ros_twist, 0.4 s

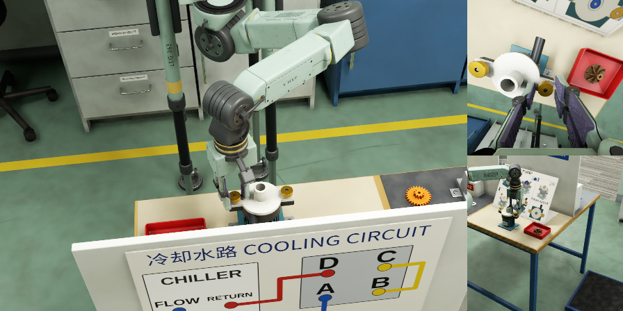R 696 -53 120, 0 0 -100, 24 -97 0, 33. Camera 1504 -140 1115, -67 8 -73, 17 98 -5

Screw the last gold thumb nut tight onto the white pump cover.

twist: {linear: {x: 0.000, y: 0.000, z: 0.002}, angular: {x: 0.01, y: 0.00, z: 1.99}}
gripper: {position: 0.033}
